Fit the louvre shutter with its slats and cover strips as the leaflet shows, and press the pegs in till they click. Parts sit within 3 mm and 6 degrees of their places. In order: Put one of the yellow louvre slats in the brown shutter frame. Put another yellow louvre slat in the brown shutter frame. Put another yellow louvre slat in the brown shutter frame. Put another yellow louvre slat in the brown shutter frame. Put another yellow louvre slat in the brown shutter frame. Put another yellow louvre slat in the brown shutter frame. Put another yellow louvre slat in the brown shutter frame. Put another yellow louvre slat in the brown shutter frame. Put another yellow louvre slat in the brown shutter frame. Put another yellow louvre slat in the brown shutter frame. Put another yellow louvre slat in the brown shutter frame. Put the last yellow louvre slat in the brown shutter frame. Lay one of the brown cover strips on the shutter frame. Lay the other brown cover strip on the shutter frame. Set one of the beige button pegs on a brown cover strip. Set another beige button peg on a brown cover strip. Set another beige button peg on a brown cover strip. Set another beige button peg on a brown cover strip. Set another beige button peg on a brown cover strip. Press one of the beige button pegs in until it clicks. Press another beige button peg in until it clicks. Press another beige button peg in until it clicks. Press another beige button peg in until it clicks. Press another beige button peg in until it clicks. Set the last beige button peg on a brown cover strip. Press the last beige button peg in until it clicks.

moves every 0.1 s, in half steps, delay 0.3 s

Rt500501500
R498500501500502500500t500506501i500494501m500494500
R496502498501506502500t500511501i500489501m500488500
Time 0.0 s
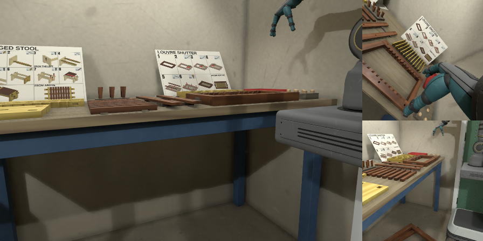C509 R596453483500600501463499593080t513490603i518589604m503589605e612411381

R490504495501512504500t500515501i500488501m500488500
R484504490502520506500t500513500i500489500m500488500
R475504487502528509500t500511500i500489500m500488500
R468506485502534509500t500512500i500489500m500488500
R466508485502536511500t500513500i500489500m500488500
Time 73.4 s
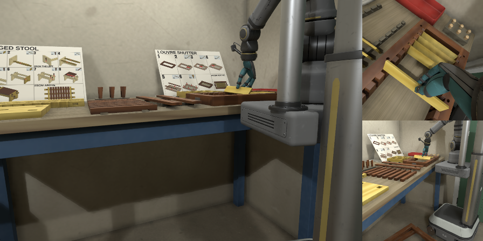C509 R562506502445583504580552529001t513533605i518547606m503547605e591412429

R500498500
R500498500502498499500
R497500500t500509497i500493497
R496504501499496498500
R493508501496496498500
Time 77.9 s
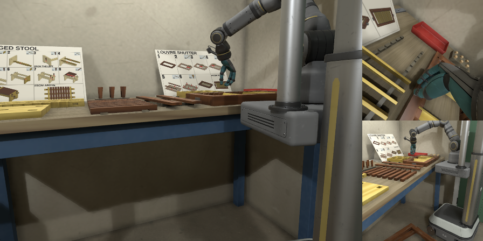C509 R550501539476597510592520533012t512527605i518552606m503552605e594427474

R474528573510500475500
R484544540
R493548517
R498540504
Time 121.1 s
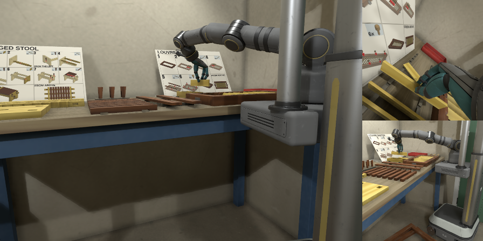C509 R525497551497599516594497533002t512532604i518545605m504547605e551460471

R533500480497500508500
R552500468495502512500
R570500458493502517500
R580500452491502521500
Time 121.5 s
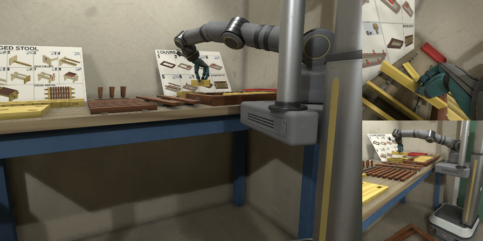C509 R527498550496599515594499533002t512532604i518545605m504547605e549455466

R585502448491502521500
R586502447490502519500
R585502445490502519500
R586500447489502520500
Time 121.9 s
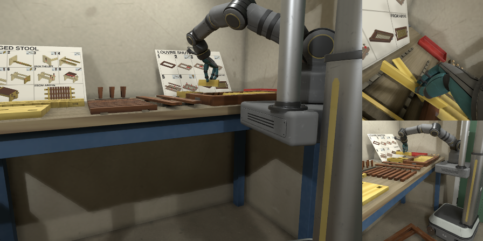C509 R537498543486598512594509533002t512532604i518545605m504547605e549443456

R586500447489504520500
R586502447489502520500e572434470
R585504445490502522500e580438473
R586504447490502522500e590442475
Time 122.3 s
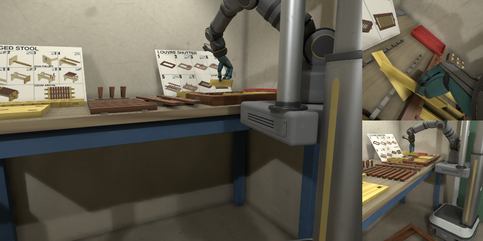C509 R553498533473596506592524530002t512532604i518545605m504547605e559427445

R586504447491502521500
R586502449490502519500
R580502452492502518500
R574504457490502516500e593474483
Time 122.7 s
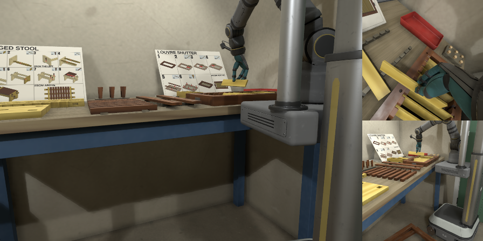C509 R565498524462592502589536528002t512532604i518545605m504547605e569419441

R565508459492502515500e565484481
R555512463492500512500e527494479
R539514469494500511500
R520514480
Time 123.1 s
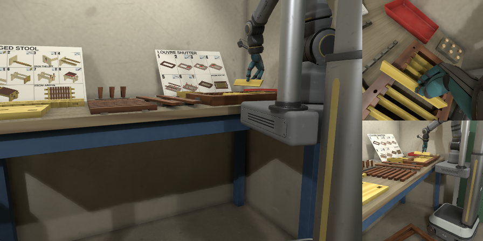C509 R578499516452588498585547525002t512532604i518545605m504547605e587413438

R505514490
R496512495
R494510500
hold
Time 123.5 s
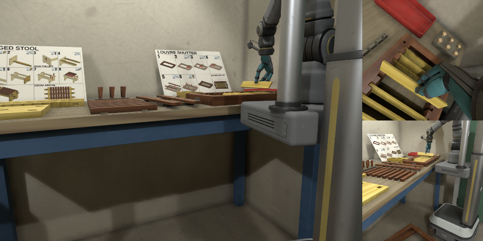C509 R584501511447584496582553524002t512532604i518545605m504547605e590412435

hold
hold
hold
hold
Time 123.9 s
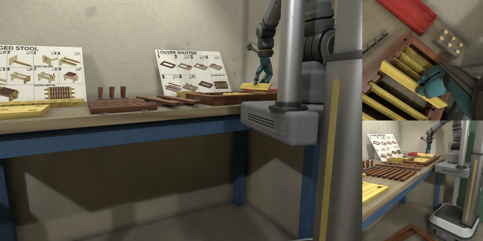C509 R583503511447585495582553523002t512532604i518545605m504547605e591412435

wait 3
R498502501500502503500t502509497m500496498
R498504501
R496508501501504504500
R493508501503506503500
R492508499503506503500
R494508500503504503500
R496508498503502503500
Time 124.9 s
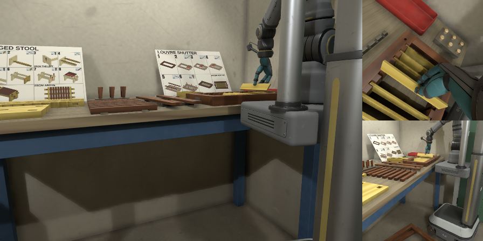C509 R583503511446584496581554523002t512531604i518545605m503547605e592412436

R497508500503502503500
R496508498
R497506497503502500500
hold
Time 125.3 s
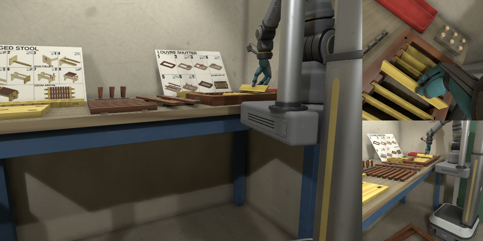C509 R581505510444583499581555521002t512531604i518545605m503547605e592412436

R500502497
hold
hold
hold
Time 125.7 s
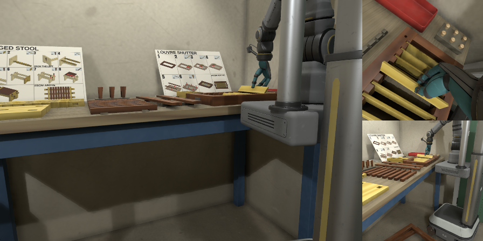C509 R581506510444583501581555521002t512531604i518545605m503547605e591412435

hold
R501500502502498499500
R498502501
R497504500500498497500
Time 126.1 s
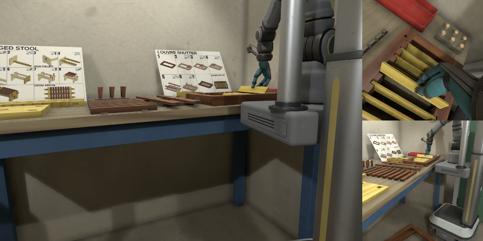C509 R581506510444583501581555521002t512531604i518545605m503547605e590412435

R497504500
R497504500
R498504501
R498504501
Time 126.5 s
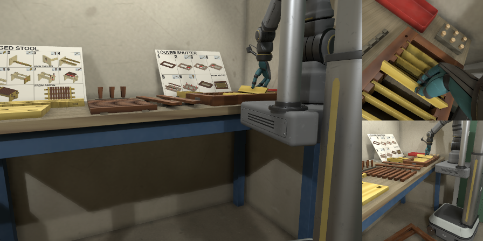C509 R581507510444583501581554522002t512531604i518545605m503547605e590412435

hold
R500502500
hold
hold
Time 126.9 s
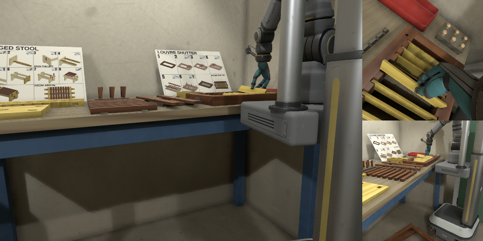C509 R580507510445583501581554522002t512531604i518545605m503547605e591412435

hold
R504498502497498500500
R504496502
R506494500497498500500
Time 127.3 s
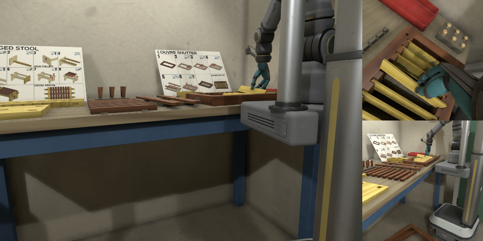C509 R580508510445583501581554522002t512531604i518545605m503547605e592412436

R506494500497498500500
R506494500497498500500
R506496500496498501500
hold
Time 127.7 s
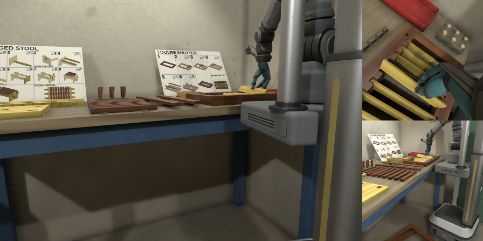C509 R580507509445584499581554522002t512531604i518545605m503547605e592412436

hold
hold
hold
R500500500498498501500
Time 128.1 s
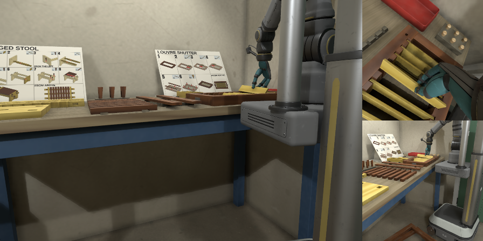C509 R581506509445583497581555522002t513531604i518545605m503547605e593412436

R498502501496496501500
R497502503494496500500
R497504503494496500500
R497504503495496497500
R497504503496496498500
R497504503496496498500
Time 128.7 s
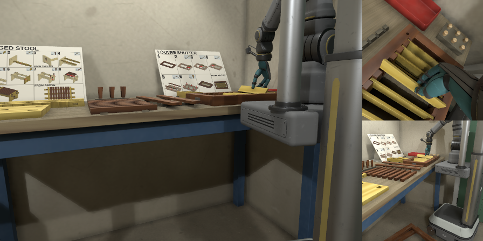C509 R581507509444583494580555522002t513531604i518545605m503547605e597411438

hold
hold
hold
hold
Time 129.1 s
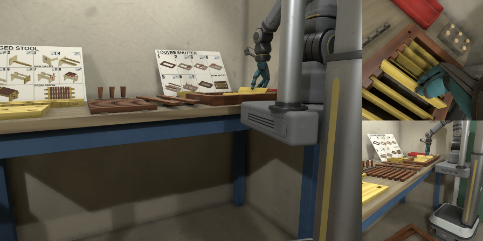C509 R580508510446583491580555523002t513531604i518545605m503547605e606412443

Rt500505499i499497499m500498499
Rt501500500i500499500m500499500
Rt500499500i500501500m500501500
Rt500499500i500502500m500502500
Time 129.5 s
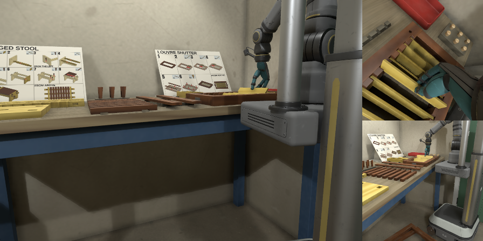C509 R580508510446584490580555523002t513531604i518545605m503547605e606412443

Rt500498500i500503500m500503500
Rt500497500i500503500m500503500
Ri500503500
Rt500499500i500503500m500502500
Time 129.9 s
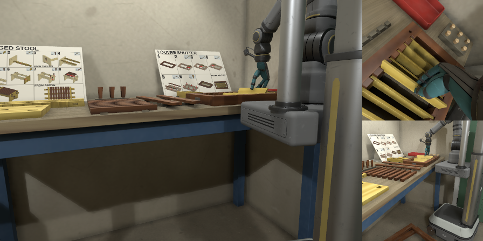C509 R580508510446584490580555523005t512529605i518546605m503548605e606412443

hold
hold
hold
hold
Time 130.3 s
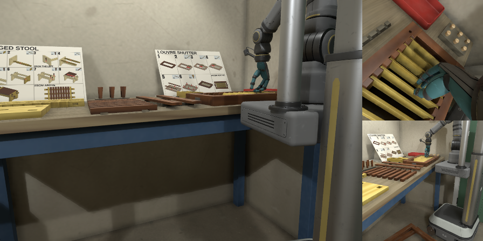C509 R580508510446584490580555523011t512527605i518550605m503551605e606412443

R503492500
R504484502i499501500
R505474503
R507470505
R508470503
R508476503
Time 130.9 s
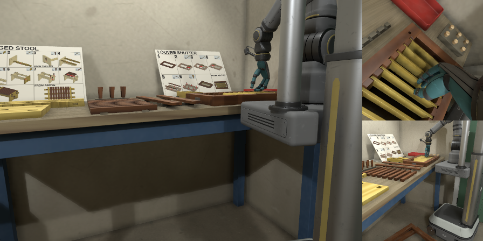C509 R580506510446583490580555523012t512527605i518551605m503551605e603412441

hold
hold
R501498502
hold
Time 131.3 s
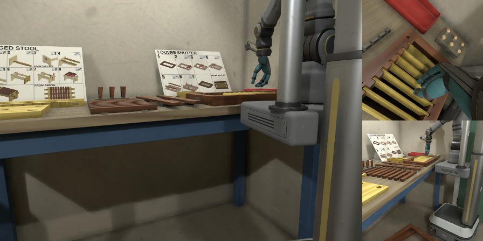C509 R581502510446584490581555523012t512527605i517552605m503551605e594412437

hold
R497498505503494497500t500495500i500505500m500505500
R492494512505488496500t500489500i500510500m500511500
R486490520510476494500t500484500i500515500m500516500
R483486526515466490500i500513500m500513500
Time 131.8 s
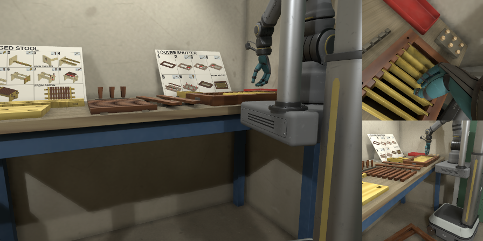C509 R582501510446584490580555523012t512527605i517552605m503551605e593412437

R478482530518460487500
R475482532519458486500
R476482534518458487500e523498509
R476484534519456489500e529498512
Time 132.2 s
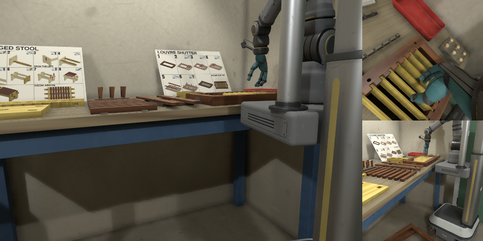C509 R579499514453587488578548541043t512512605i517567605m503568605e594412437

R475482535519456489500e530500513
R474484534519456489500e526502515
R472488532518458487500e523502517
R475492529516456488500e521502519
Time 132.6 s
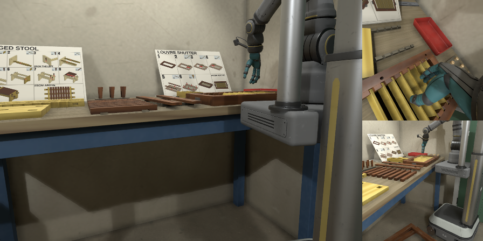C509 R575496519462591487569538562045t512511605i517569605m503568605e597411438

R475492529516456491500e521504519
R475492529515456493500
R475492529515456493500
R475494529513454491500
